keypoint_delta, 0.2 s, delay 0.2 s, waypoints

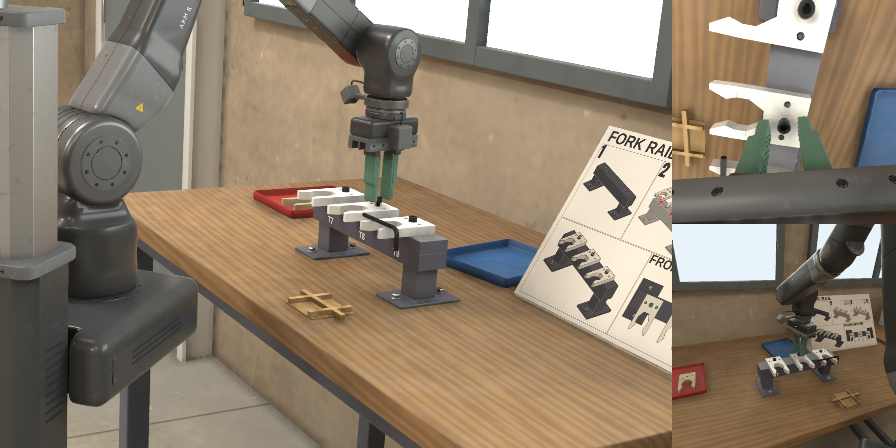R 94 394 1725, -1 100 -1, 71 1 71, 26. Base. Camera 529, 2 25 97, 100 -6 0

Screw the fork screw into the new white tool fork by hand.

R500500500530501491469500509 B500500500
